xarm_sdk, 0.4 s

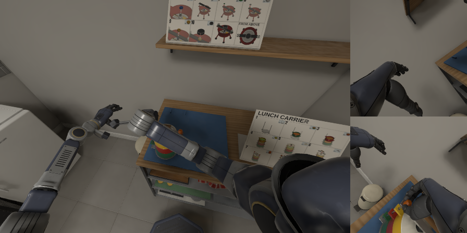R 540 -14 1069, 15 -3 -99, 97 -20 15, 10, tips 15 34 124, 22 57 125, 4 61 125, -13 55 122, -27 57 109. L 697 149 1017, 50 -33 -80, -68 43 -60, 96, tips 15 12 123, 21 -106 124, 4 -106 125, -13 -107 122, -28 -104 102. Base. Camera 110 -22 1564, 66 -20 -72, -29 -96 0
right.set_servo_cartesian([540.0, -13.8, 1069.4, 171.2, 0.0, 78.5])
right.set_gripper_position(87)
right.move_thumb(15.1, 34.0, 123.7)
right.move_index(21.7, 56.5, 125.2)
right.move_middle(3.9, 61.0, 124.6)
right.move_ring(-12.9, 54.5, 121.7)
right.move_little(-27.0, 56.6, 109.2)
left.set_servo_cartesian([697.2, 148.9, 1017.4, -143.4, -0.2, -122.8])
left.set_gripper_position(850)
left.move_thumb(15.1, 12.0, 123.1)
left.move_index(21.1, -105.7, 124.2)
left.move_middle(4.0, -106.2, 125.3)
left.move_ring(-12.5, -106.9, 121.5)
left.move_little(-28.1, -104.4, 102.2)
base.move(0.0, 0.0, 0.0)

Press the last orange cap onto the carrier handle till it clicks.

right.set_servo_cartesian([539.5, -14.0, 1061.1, 171.5, 0.1, 78.5])
right.set_gripper_position(0)
right.move_thumb(16.3, 51.5, 117.7)
right.move_index(20.6, 47.4, 121.9)
right.move_middle(4.6, 52.0, 120.8)
right.move_little(-27.1, 56.5, 109.2)
left.set_servo_cartesian([697.4, 148.9, 1017.1, -143.5, -0.2, -122.8])
left.move_thumb(15.0, 11.9, 123.1)
left.move_index(21.1, -105.6, 124.2)
left.move_middle(3.9, -106.2, 125.3)
